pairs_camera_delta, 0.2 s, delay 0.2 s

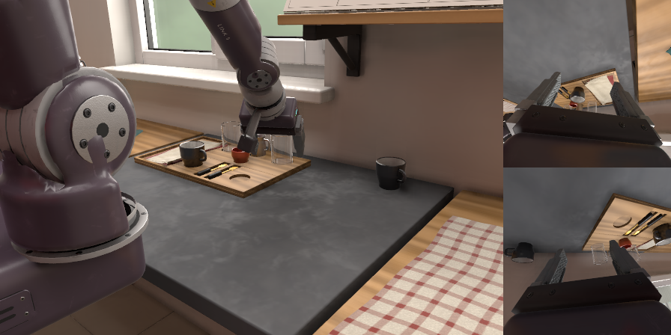R 49 -40 850, 19 53 83, -96 -6 26, 80. L -337 -101 982, 41 83 39, -22 -33 92, 93. Base. Camera 1161, -4 -94 -34

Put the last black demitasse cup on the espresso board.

R: position x=+90 y=+26 z=-33 rotation rx=+2.3 ry=+5.2 rz=+0.9 | L: position x=+0 y=+0 z=+0 rotation rx=+0.1 ry=-0.1 rz=+0.1 | base forward=+0 left=+0 turn_left=+0.0
